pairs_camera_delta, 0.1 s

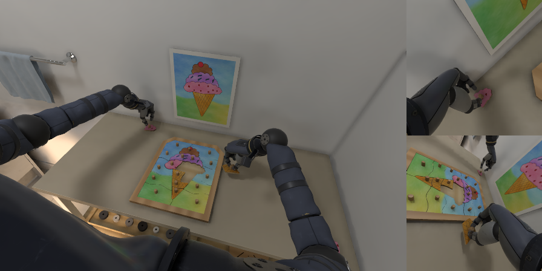R 107 111 746, -4 73 69, -71 -51 49, 1, tips 15 36 124, 16 58 126, 6 44 65, -10 41 59, -22 41 53. L -258 -70 950, -4 73 68, -41 61 -68, 11, tips 15 -28 124, 15 -66 126, 6 -43 74, -10 -40 66, -21 -39 59. Base. Camera 656, 4 -73 -68

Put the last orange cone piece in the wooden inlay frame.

R: position x=-23 y=+1 z=-2 rotation rx=+0.3 ry=-6.6 rz=-6.1 grip=-1 thumb thumb_x=+1 thumb_y=+7 thumb_z=-2 index index_x=+1 index_y=-7 index_z=-2 middle middle_x=+0 middle_y=+0 middle_z=+0 ring ring_x=+0 ring_y=+0 ring_z=+0 little little_x=+0 little_y=+0 little_z=+0 | L: grip=+1 thumb thumb_x=+0 thumb_y=+0 thumb_z=+0 index index_x=-1 index_y=+1 index_z=+0 middle middle_x=+0 middle_y=+0 middle_z=+0 ring ring_x=+0 ring_y=+0 ring_z=-1 little little_x=-1 little_y=+0 little_z=-1 | base forward=+0 left=+0 turn_left=+0.0
